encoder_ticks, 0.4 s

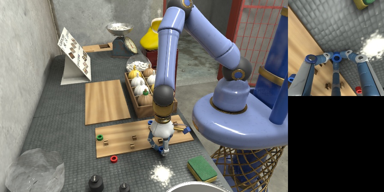R joints 27 43 52 127 -58 40 36, 402 107 17, -1 0 -100, 86 52 -1, 20, tips 0 -16 146, 17 10 146, -15 9 146. Torso joints 456. Base. Camera 591 661 632, -18 -83 -53, -98 22 -1
2352,2539,2643,3492,1390,2499,2462,20,0,-16,146,17,10,146,-15,9,146,456,0,0,2048

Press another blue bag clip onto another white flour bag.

2489,2474,2752,3505,1481,2555,2349,5,0,-6,141,3,2,139,-2,2,139,456,0,0,2048
